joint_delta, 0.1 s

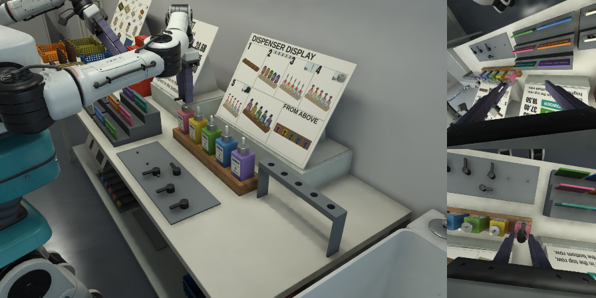R joints 93 7 -83 48 -93 97 -122, 597 -76 983, 0 0 -100, 29 96 0, 38. L joints 92 55 -74 91 -67 74 -164, 540 174 1090, 21 -60 -77, 41 77 -48, 128. Torso joints 365. Base. Camera -177 -895 1445, 66 55 -51, 64 -77 0

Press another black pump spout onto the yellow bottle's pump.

R515509507519508517511500 B500500500
